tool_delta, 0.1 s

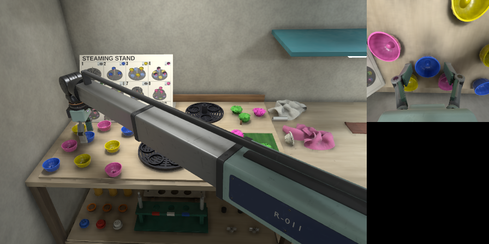R -405 615 862, 0 100 0, 1 0 -100, 73. Base. Camera 1456, -1 55 84, 100 3 0

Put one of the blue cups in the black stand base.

R500500506500500500476 B500500500
